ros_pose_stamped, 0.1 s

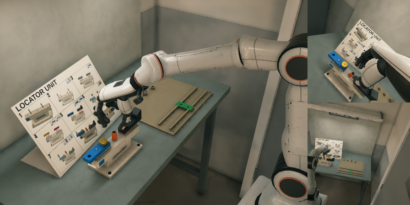R 650 161 154, 7 2 -100, 92 37 8, 40, tips 21 36 176, 33 97 178, 9 97 178, -14 57 94, -30 56 84. Camera -33 748 882, 52 -62 -58, -76 -65 0
pose: {position: {x: 0.6497, y: 0.1614, z: 0.1542}, orientation: {x: 0.558, y: 0.829, z: 0.031, w: 0.024}}
gripper: {position: 0.0399}
thumb: {thumb_x: 0.0213, thumb_y: 0.0355, thumb_z: 0.1761}
index: {index_x: 0.0335, index_y: 0.0966, index_z: 0.1777}
middle: {middle_x: 0.0091, middle_y: 0.0968, middle_z: 0.1780}
ring: {ring_x: -0.0137, ring_y: 0.0574, ring_z: 0.0935}
little: {little_x: -0.0302, little_y: 0.0557, little_z: 0.0840}

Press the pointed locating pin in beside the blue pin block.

pose: {position: {x: 0.6648, y: 0.1283, z: 0.1603}, orientation: {x: 0.555, y: 0.831, z: 0.030, w: 0.024}}
gripper: {position: 0.0338}
thumb: {thumb_x: 0.0213, thumb_y: 0.0365, thumb_z: 0.1771}
index: {index_x: 0.0335, index_y: 0.0956, index_z: 0.1787}
middle: {middle_x: 0.0091, middle_y: 0.0938, middle_z: 0.1780}
ring: {ring_x: -0.0147, ring_y: 0.0574, ring_z: 0.0935}
little: {little_x: -0.0302, little_y: 0.0557, little_z: 0.0850}
